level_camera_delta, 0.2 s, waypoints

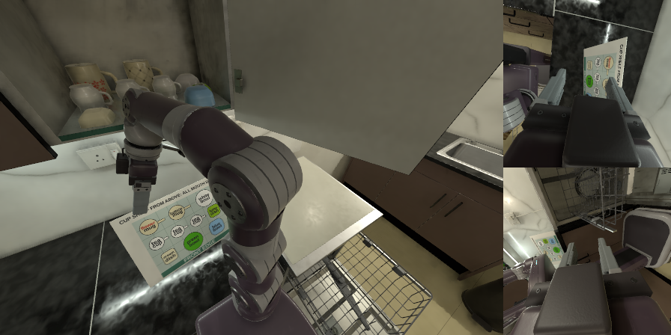R 497 814 -126, -47 42 78, 20 91 -37, 42. L -280 325 275, -35 91 -21, -49 1 87, 78. Base. Head 60 40. Camera 1618, 0 64 77, 100 0 0

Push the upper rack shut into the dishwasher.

R494546532503502501500 L500500500 B500500500 E500500
